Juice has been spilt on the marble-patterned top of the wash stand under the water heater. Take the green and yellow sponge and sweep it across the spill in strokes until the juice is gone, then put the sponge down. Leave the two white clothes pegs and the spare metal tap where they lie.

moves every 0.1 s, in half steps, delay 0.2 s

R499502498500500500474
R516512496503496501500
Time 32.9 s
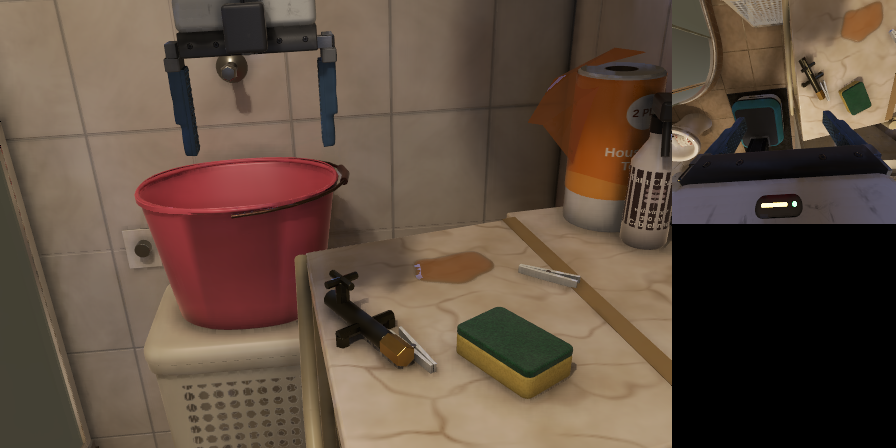C525 R481539379500600500600500508110e442430311

R541526494507488501500
R570540490510482504500
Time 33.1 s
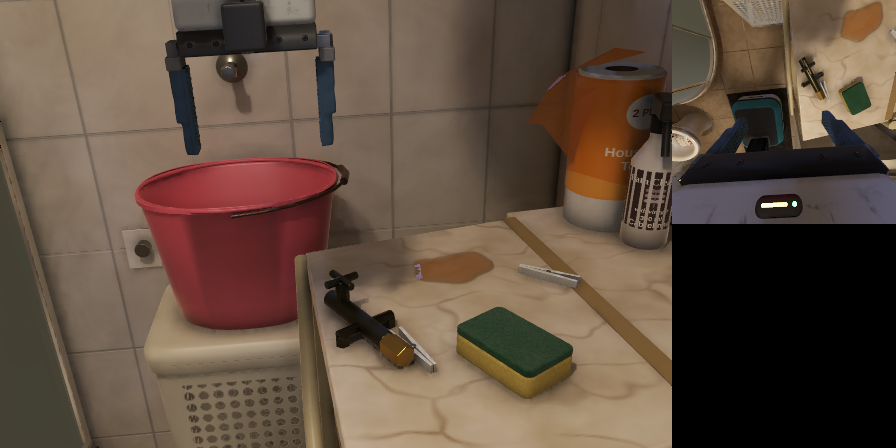C525 R482539379500600501600500509098e442431311

R588550487510480504500
R598556485510480504500
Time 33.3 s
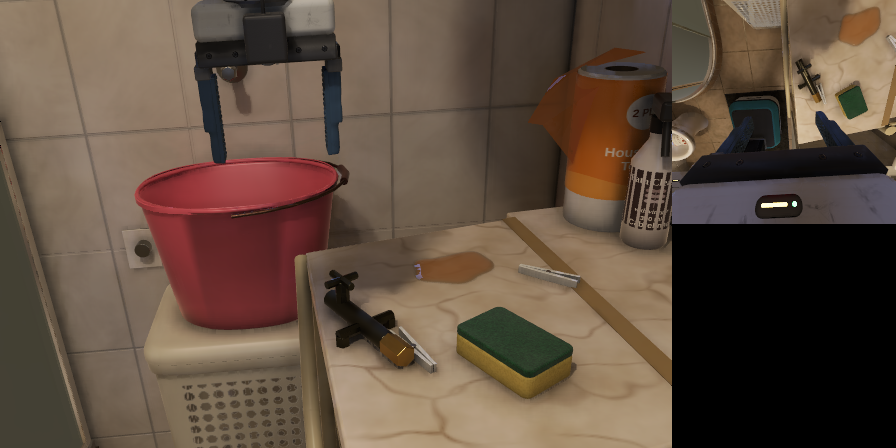C525 R489543378499600504599501515084e446432312

R600556484512480502500
R600556484512480502500
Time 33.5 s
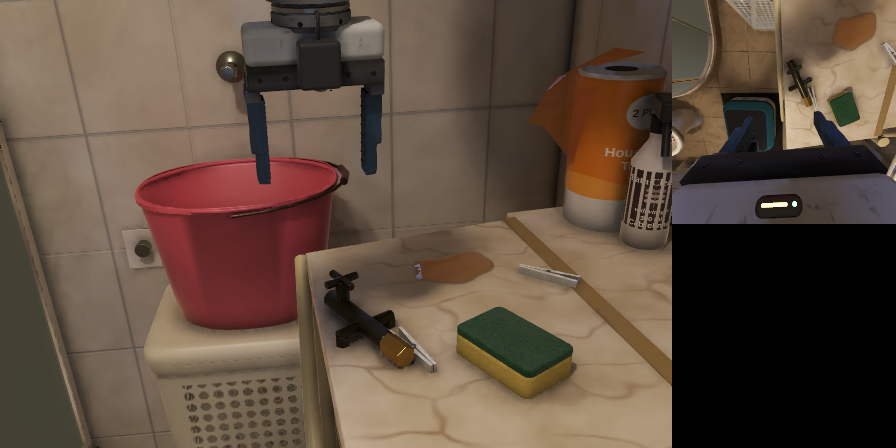C525 R499548377496600507597502522084e453435314

R598556485512480502500
R598558485510480504500
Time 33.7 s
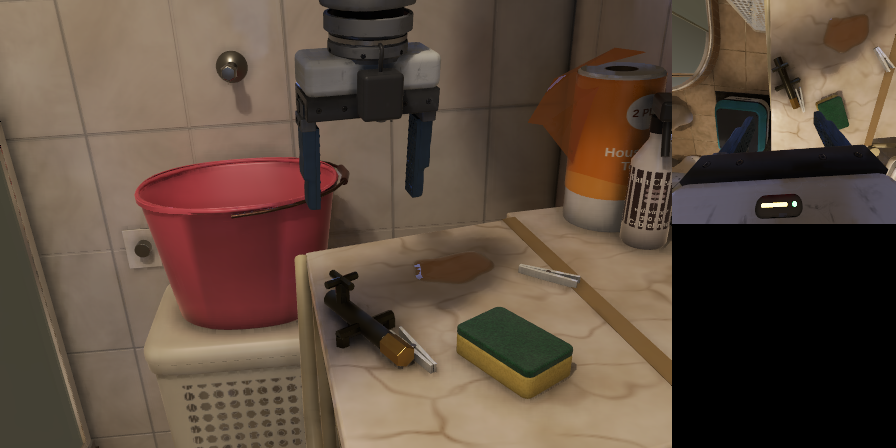C525 R509554375495599511596502530084e461440316

R598558485510480504500
R593564485512480502500
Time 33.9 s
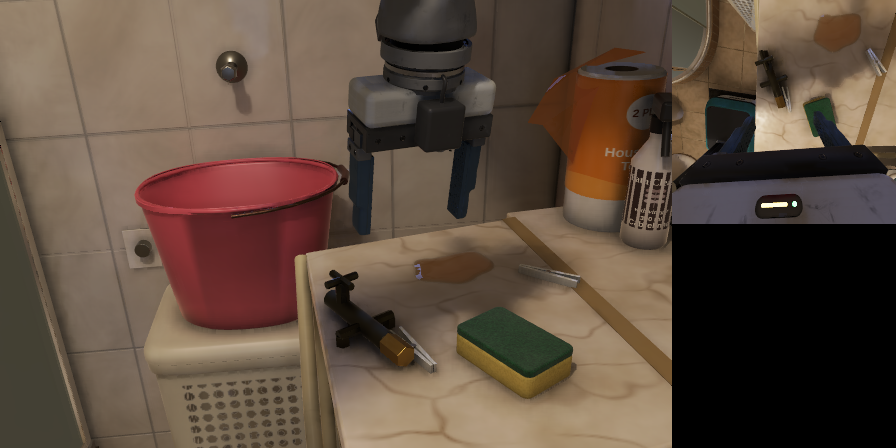C525 R522561373491598515592503538084e469445317

R587570485512480502500
R565572490512480502500
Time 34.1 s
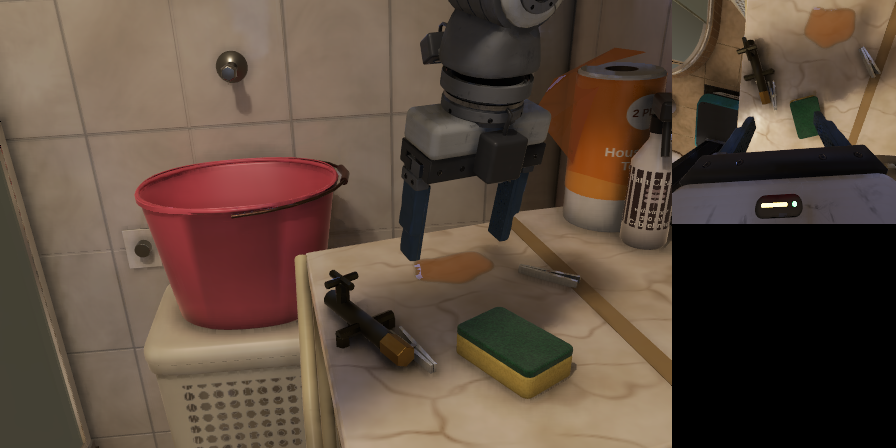C525 R529566372490598517590502543084e477451317

R537568495512482502500
R514550498509486501500
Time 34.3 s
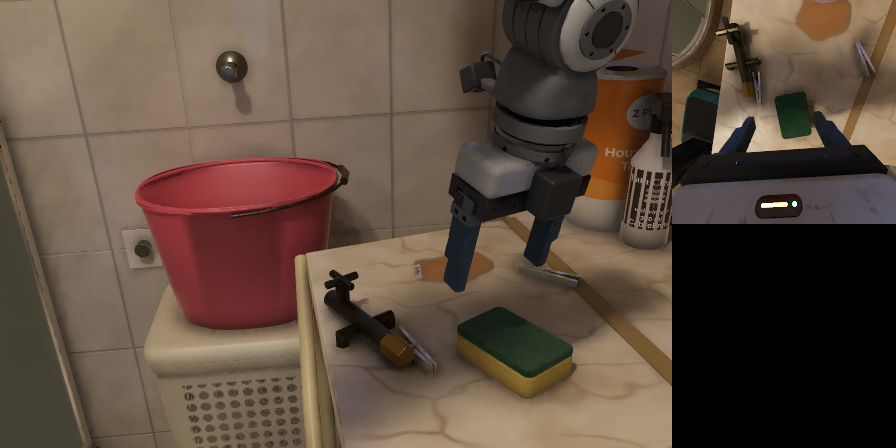C525 R538575371486597521586501551084e485459318

hold
hold
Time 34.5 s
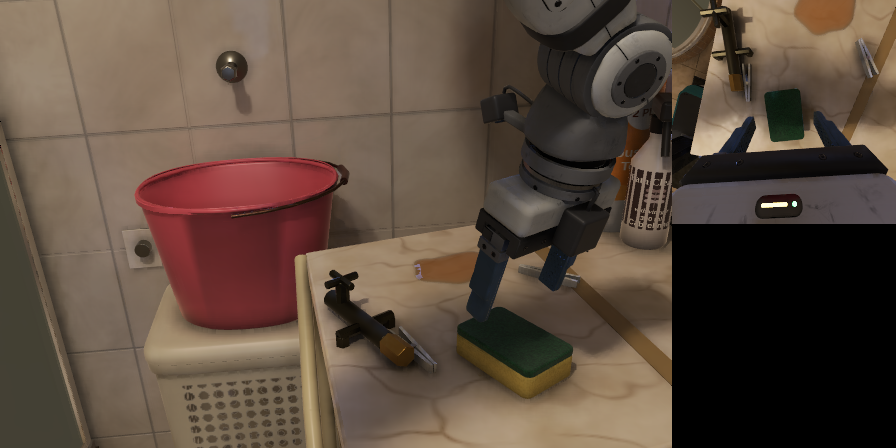C525 R539579371485596523583500555084e488463318

R497502499500500500500
hold
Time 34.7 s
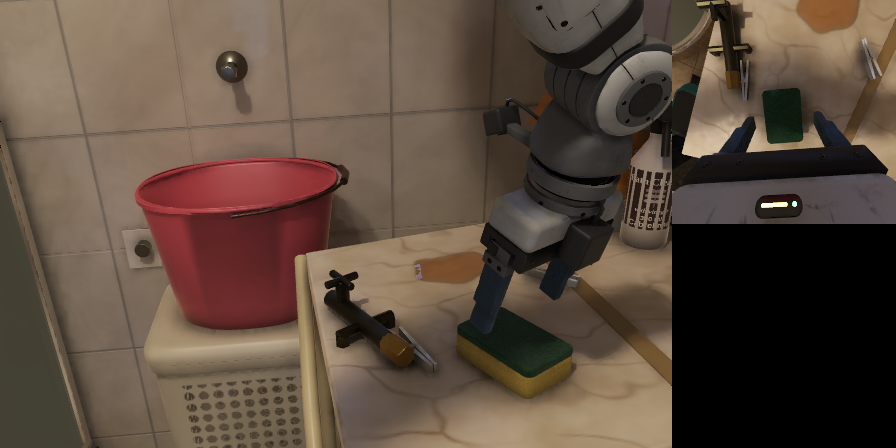C525 R539579371485596523583500555084e488463318

R498520501
R497542499
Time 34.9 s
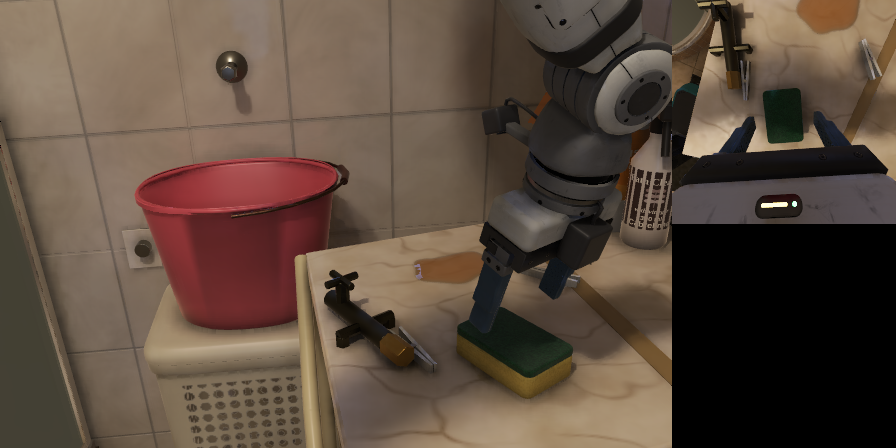C525 R539579371485596523583500555084e488463318

R496558500
R496558500500498500500
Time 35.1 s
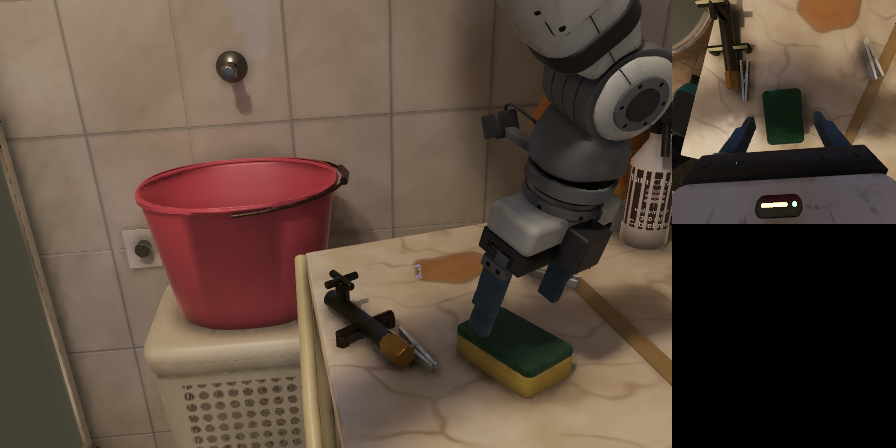C525 R538583371485596523583500555084e489465319

R496542500
hold
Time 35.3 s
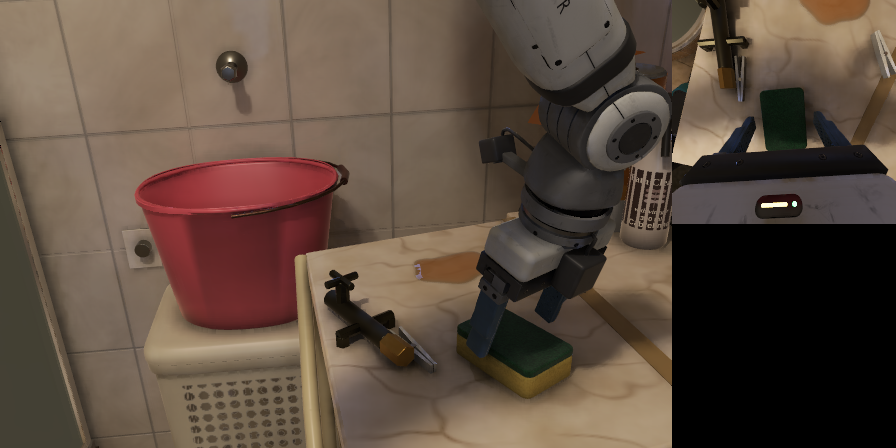C525 R538588371484596523583500556084e491468320

R500504500
R500502500500500500460
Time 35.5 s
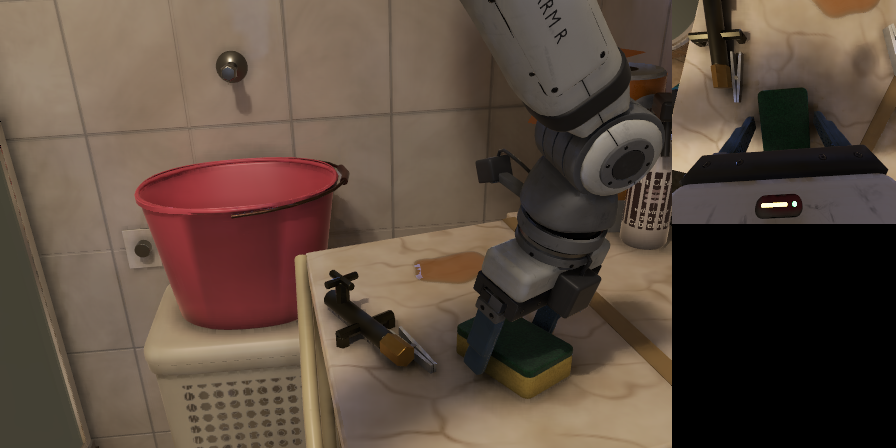C525 R538591371484596523583500556084e492470321

R500502500500500500460
R499504498500500500460
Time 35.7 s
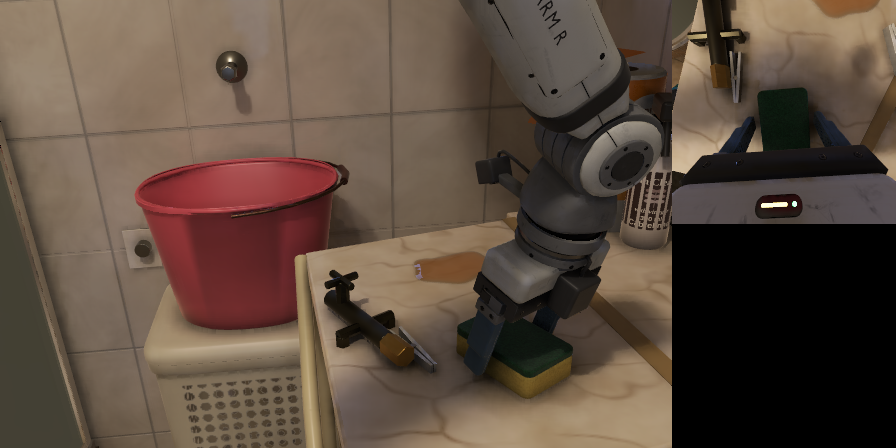C525 R538591371484596523583500556076e492470321

R499502498
hold
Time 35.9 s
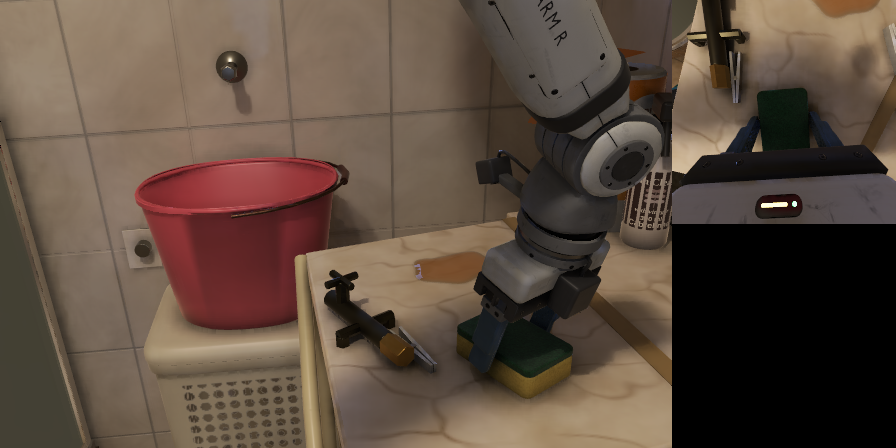C525 R538591372484596523583500556063e492470321

hold
hold
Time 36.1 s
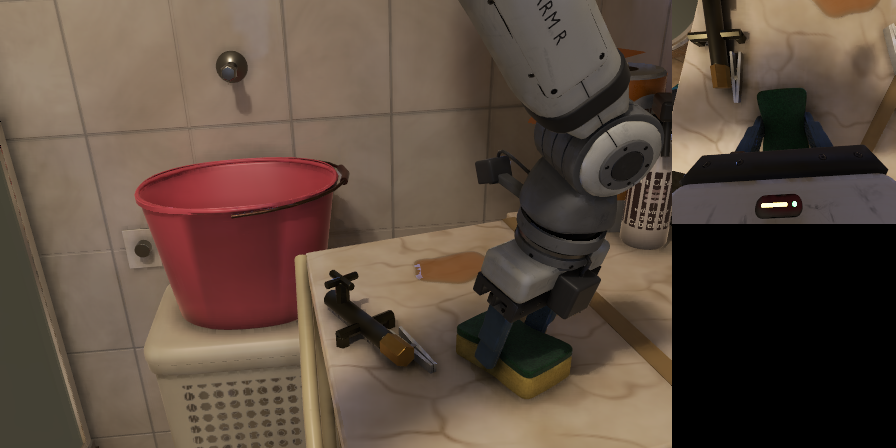C525 R538590371484596523583500556046e492470321

R500504500500500500497
hold
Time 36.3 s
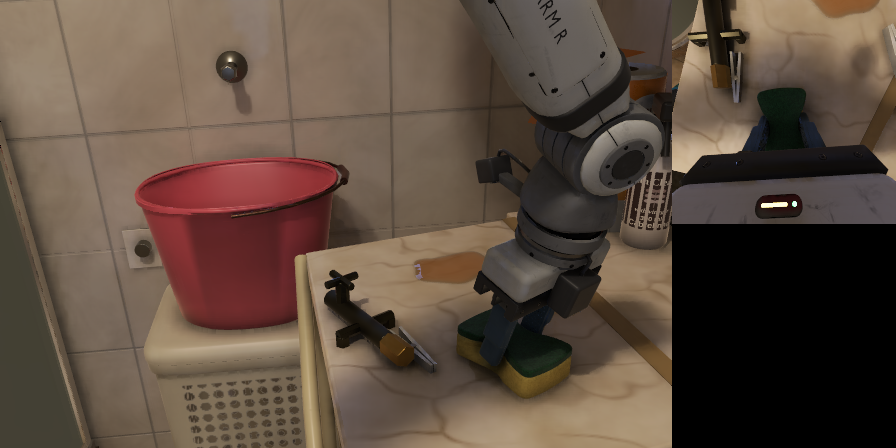C525 R538590371484596523583500556042e492470321

hold
hold
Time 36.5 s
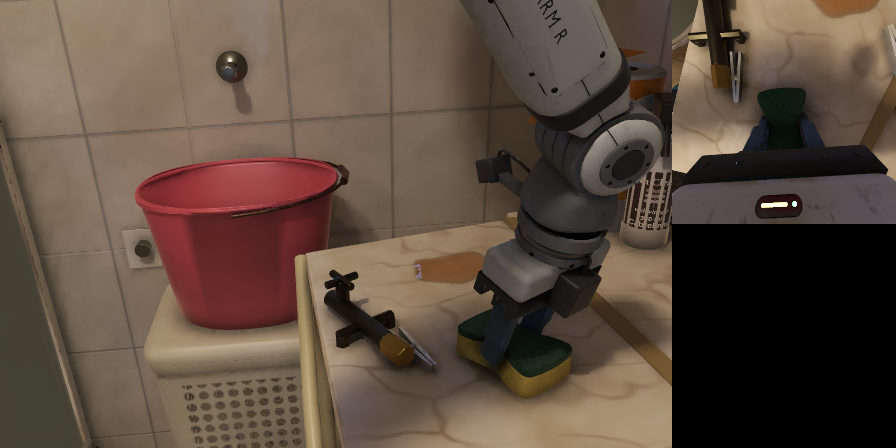C525 R538590371484596523583500556041e492470321

hold
R500476500500506500500
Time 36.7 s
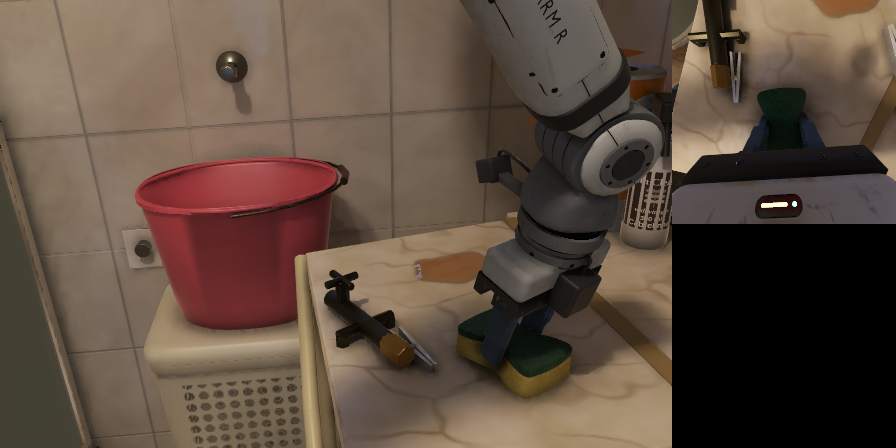C525 R538590371484596523583500556041e492470321

R500446504500512500500
R503424527500518500500
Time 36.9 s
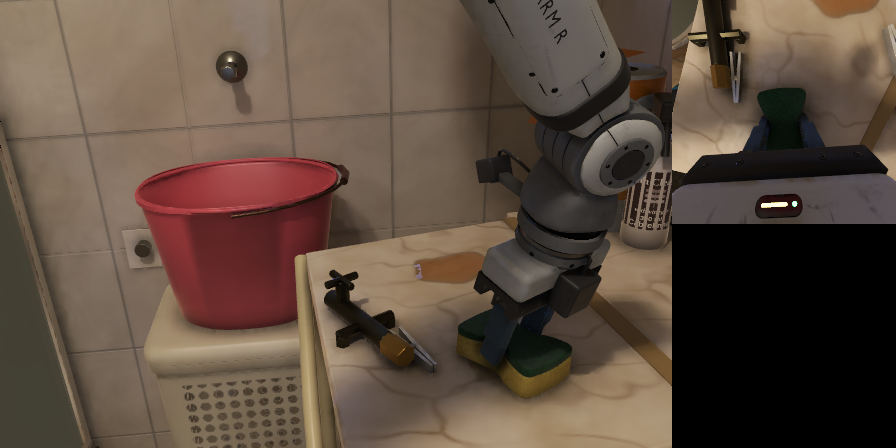C525 R538589372485596523584500555041e491469321

R507428553500526500500
R512454586500530500500
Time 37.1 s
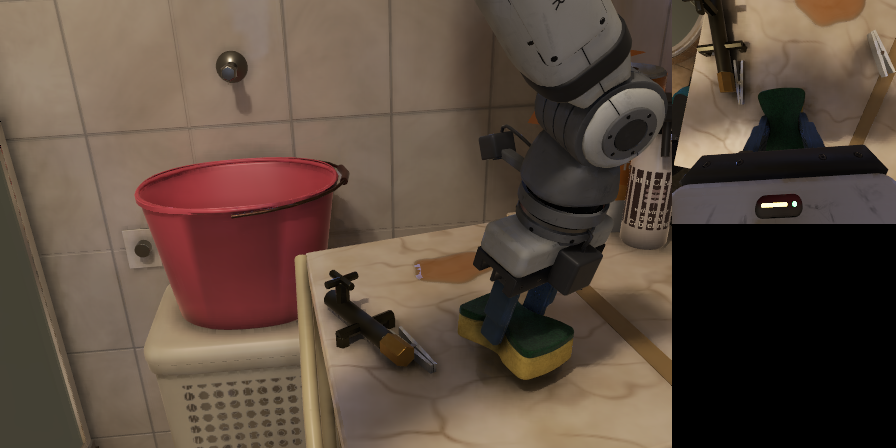C525 R538579375487596524588500548041e488464320

R514482605500530500500
R513508609500530500500
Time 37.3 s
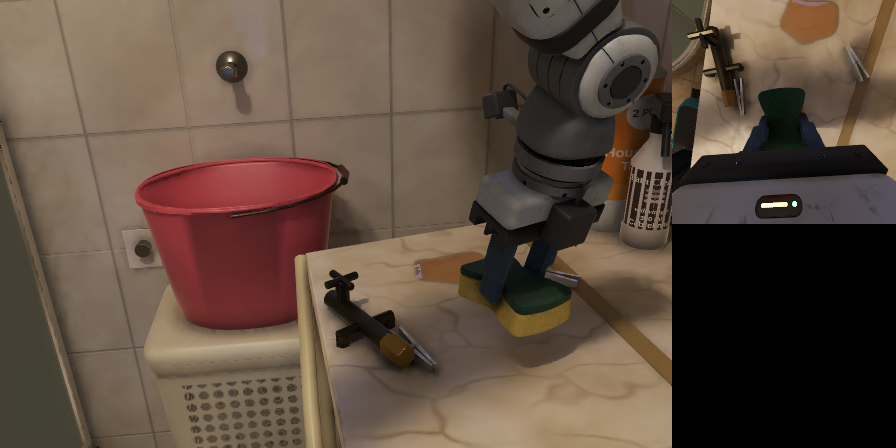C525 R539574385490596525593500538041e486464322

R513526603500530500500
R511558578500530500500
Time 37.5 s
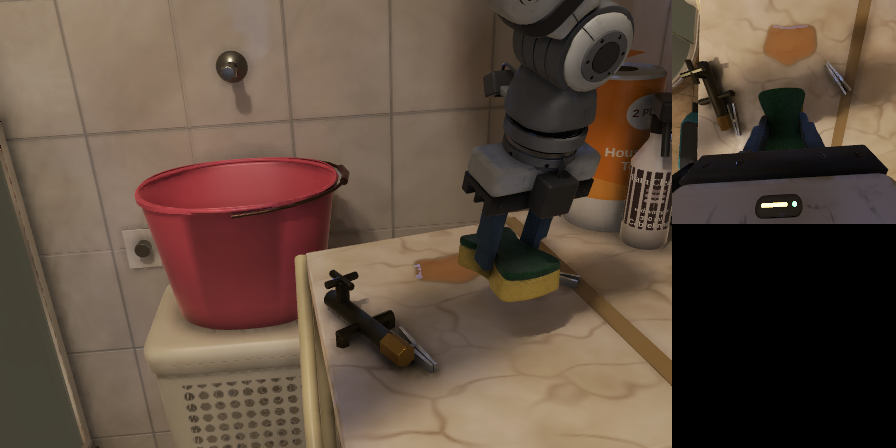C525 R540575393491596526595500530041e486468328

R507582549502530499500
R506580519502524499500
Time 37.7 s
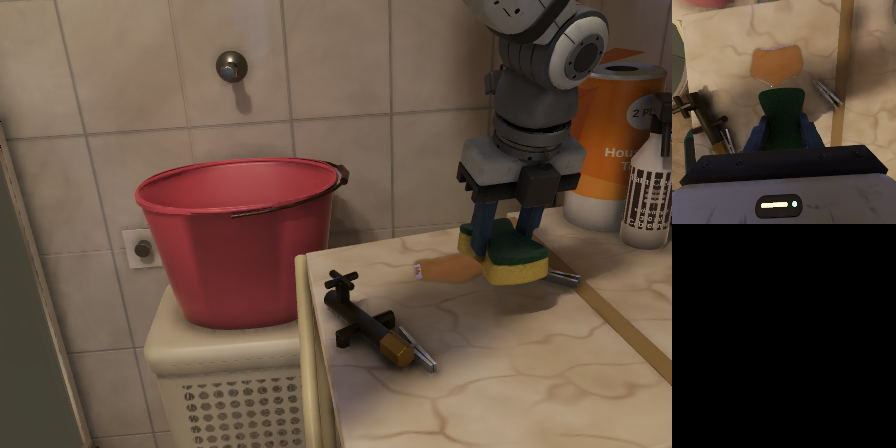C525 R541579402494596526598501520041e486475333

R502560504502518499500
R501532497
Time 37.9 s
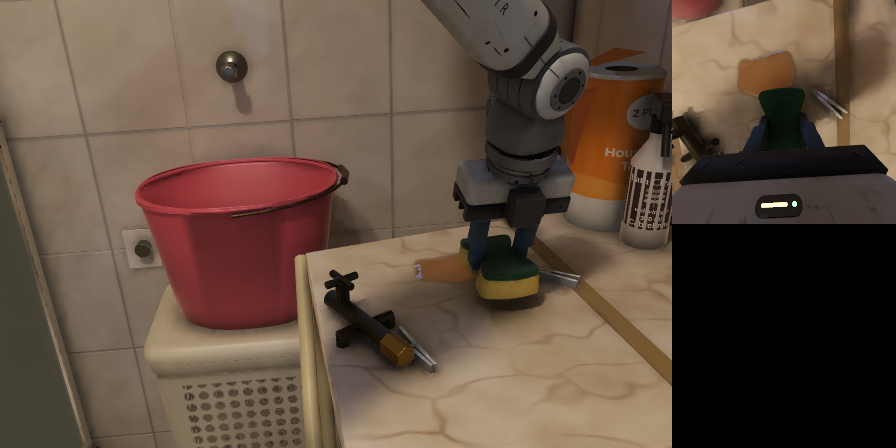C525 R542588405496596527599501510041e487481336

hold
hold
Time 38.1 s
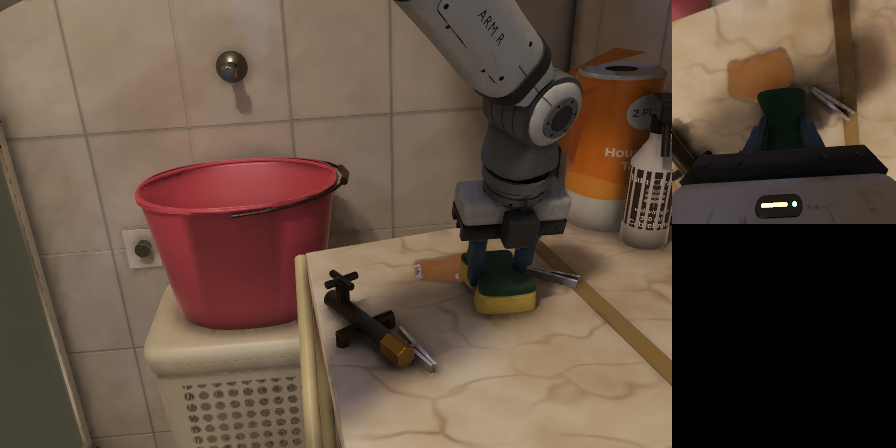C525 R542591405498596528600500506041e488483336

R496510517
R493508535500500500500
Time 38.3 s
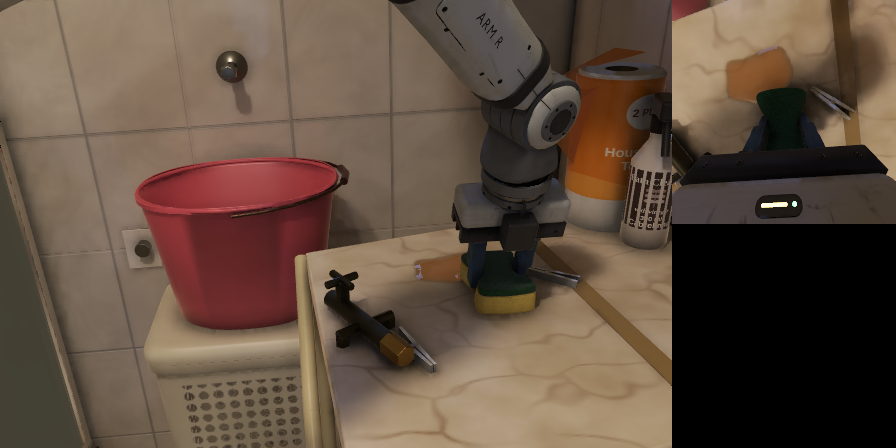C525 R542591405498596528600500506041e488483336

R493508555
R495508567
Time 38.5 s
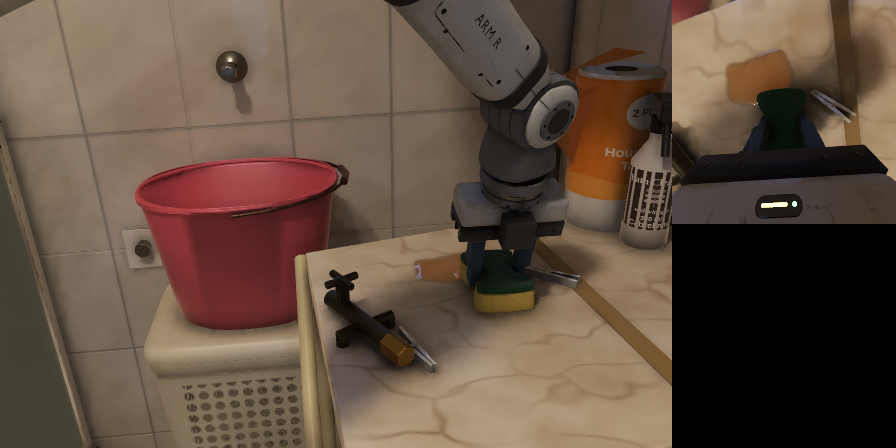C525 R542591409498596528600500506041e487485338

R494508574
R495508576500500500500
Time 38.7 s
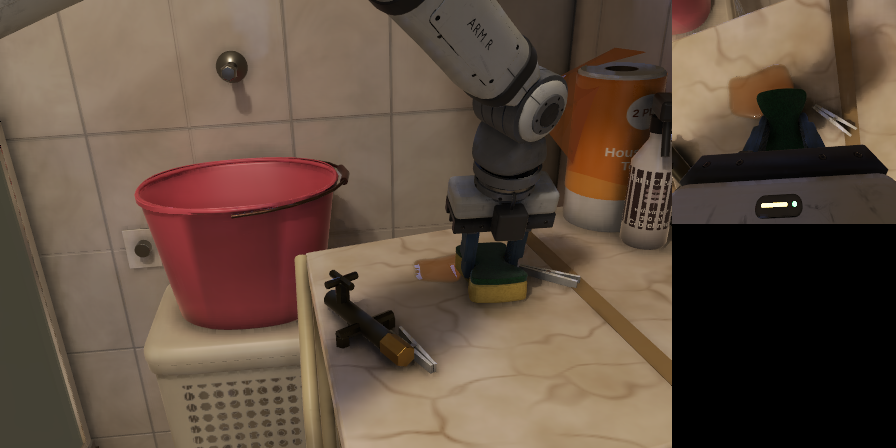C525 R541591415498596528600500506041e486489341

R494508574
R494508570
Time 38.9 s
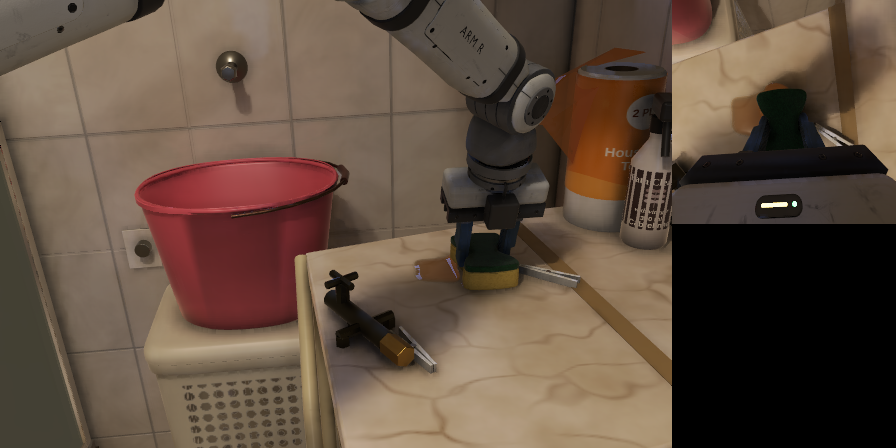C525 R541591425498596527600500506041e486495345

R482508560
R467508546
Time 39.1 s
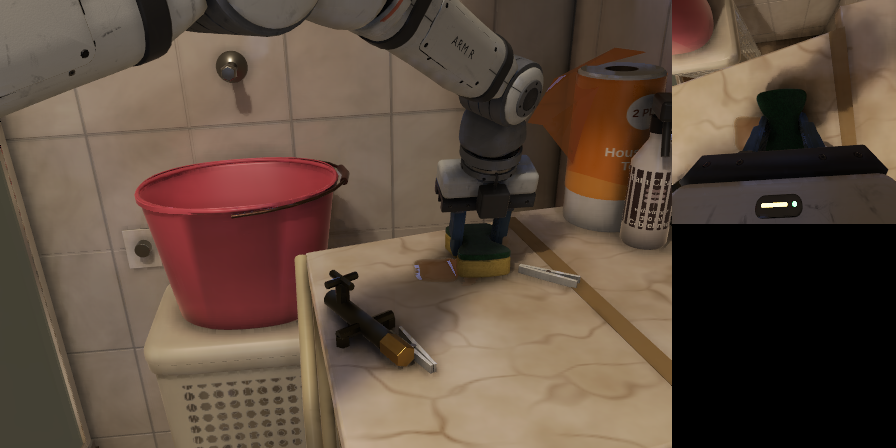C525 R540591430498596527600500506041e485503348

R458508513
R461508475
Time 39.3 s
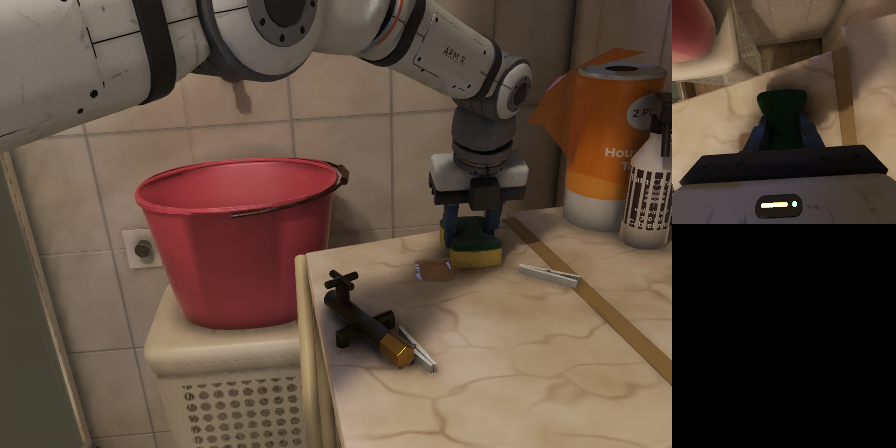C525 R538591435498596527600500506041e483507350

R476506447
R490506435
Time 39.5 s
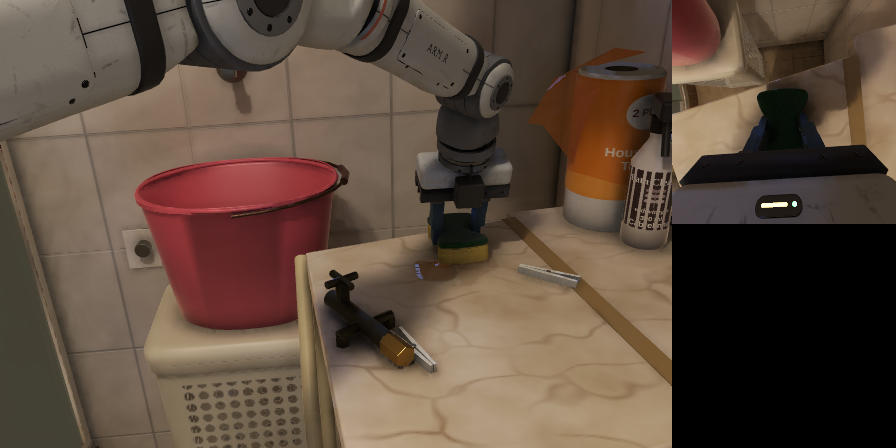C525 R534591434499596528600500506041e481500350

R499506431
R504506427
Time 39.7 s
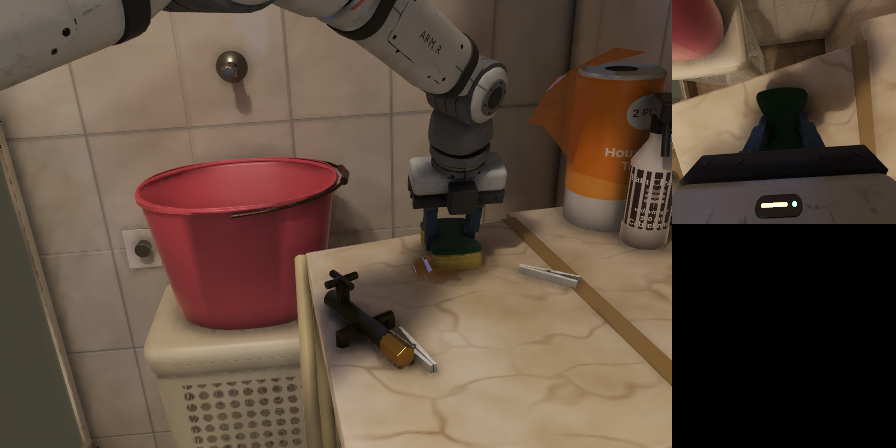C525 R533591428499596528600500506041e481493348

R503506425
R500506428
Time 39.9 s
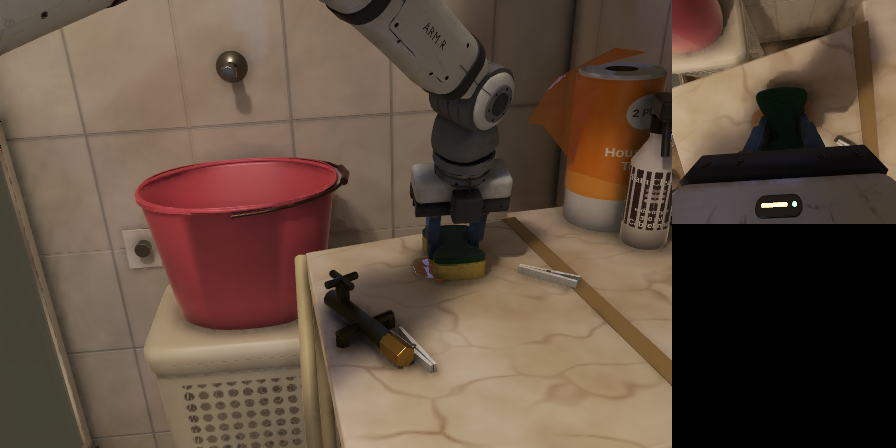C525 R533591422499596528600500506041e482487344

R485506439
R471506451
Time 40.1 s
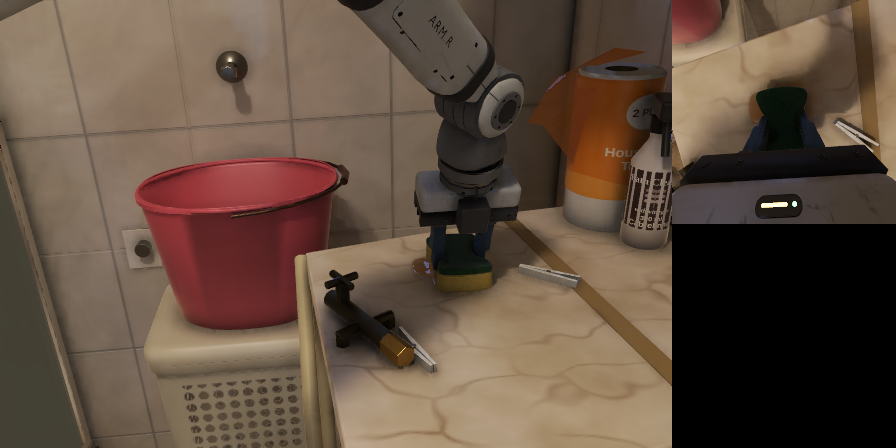C525 R533591415498596528600500506041e483483341

R460508487
R458508524
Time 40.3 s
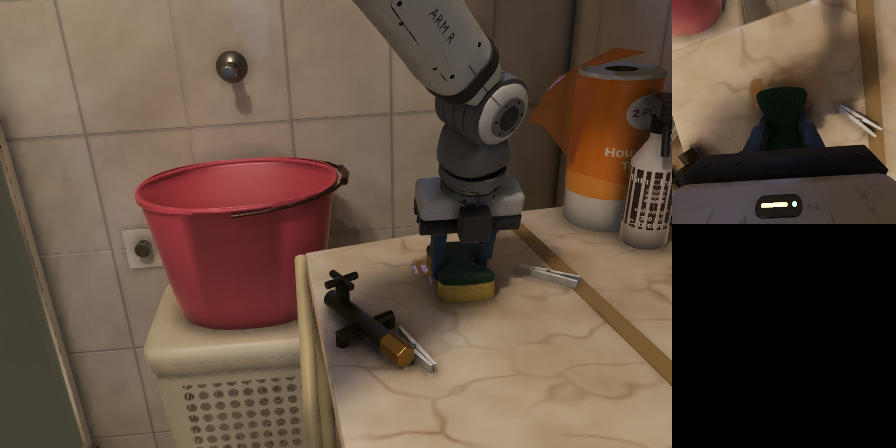C525 R531591410499596528600500506041e482478340

R469508554
R483508568
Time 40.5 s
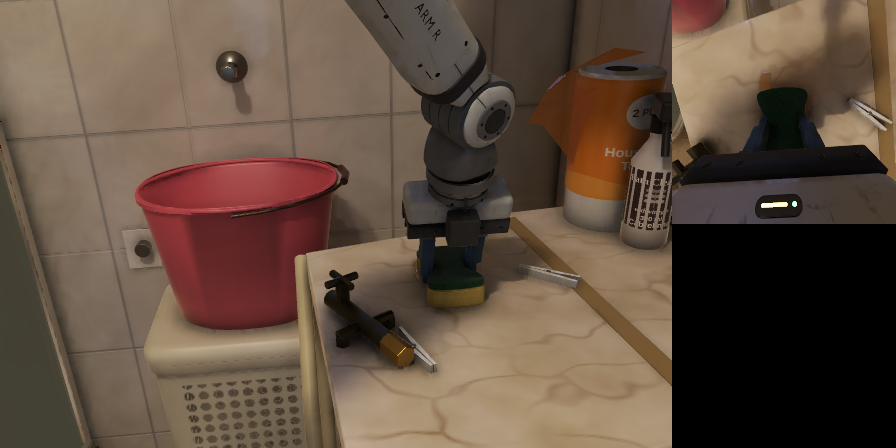C525 R526591413499596528600500506041e480477341

R492508575
R494508574
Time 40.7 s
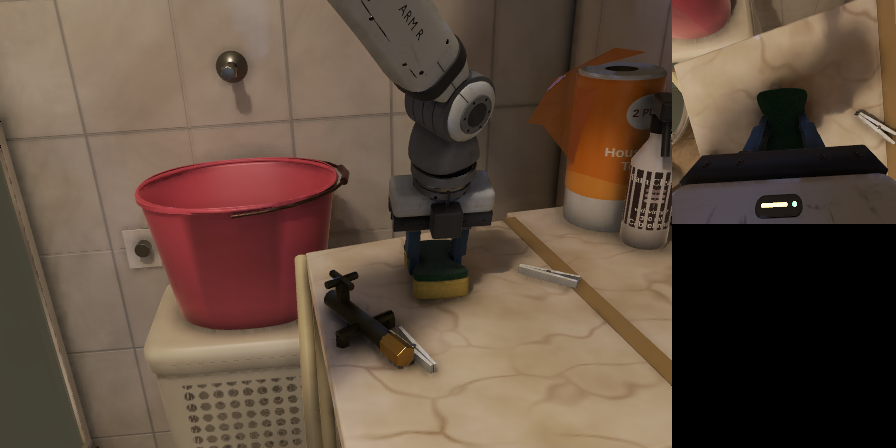C525 R525591419498596528600500506041e478481344

R493508566
R495508554
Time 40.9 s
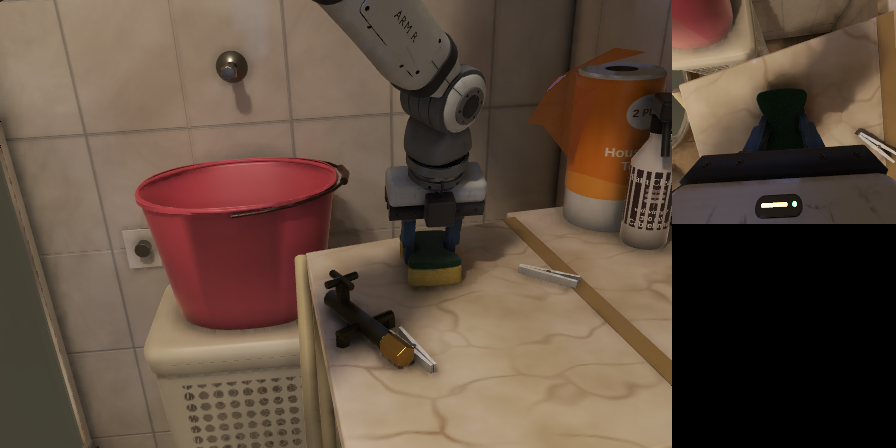C525 R524591428498596527600500506041e478486348

R498508531
hold
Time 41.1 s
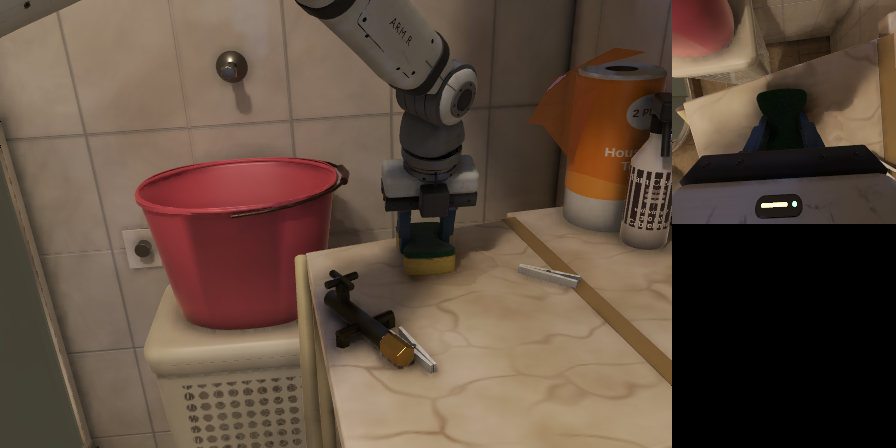C525 R524591432498596527600500506041e477491350

hold
hold
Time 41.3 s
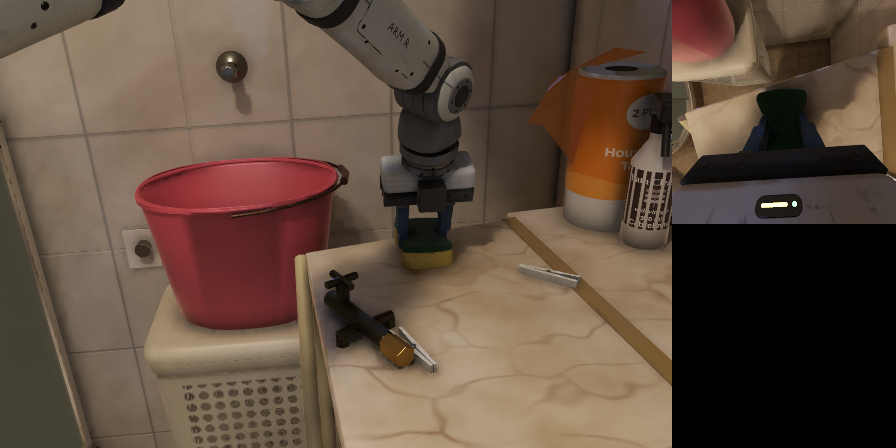C525 R524591434498596527600500506041e477492351

R500480500
R501452497500496500500
